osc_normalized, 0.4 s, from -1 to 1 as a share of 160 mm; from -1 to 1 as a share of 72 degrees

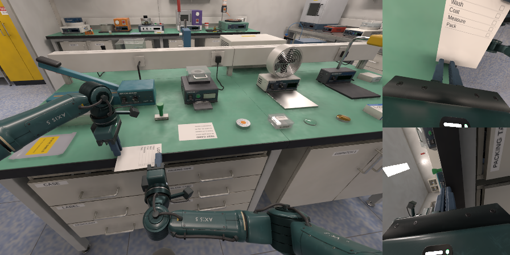R 514 41 851, 100 0 1, 1 -2 -100, 2. L 557 180 863, 0 -2 -100, -100 0 0, 14. Head -8 37. Camera 114 -12 1269, 79 -11 -60, -14 -99 0

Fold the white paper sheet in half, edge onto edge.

[-0.005, 0.050, 0.179, -0.352, -0.005, -0.003, 1.00, 0.000, 0.000, 0.000, 0.000, 0.000, 0.000, 0.75, 0.000, 0.000]
